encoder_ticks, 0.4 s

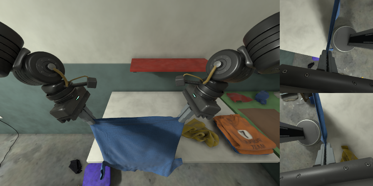R joints 134 40 -102 135 -57 31 -75, 372 -155 1113, 2 30 -95, 100 2 3, 3. L joints 137 42 -106 138 -56 31 -74, 365 175 1110, 3 -29 -96, -100 -2 -3, 3. Torso joints 698. Base. Head 0 37. Camera 136 0 1408, 80 0 -60, 0 -100 0
3574,2500,883,3586,1400,2396,1198,3,3610,2531,844,3614,1411,2398,1211,3,698,0,0,2048,2047,2471

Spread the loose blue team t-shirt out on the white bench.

3535,2480,853,3510,1374,2320,1104,0,3571,2504,806,3527,1394,2325,1100,5,699,0,0,2048,2047,2471
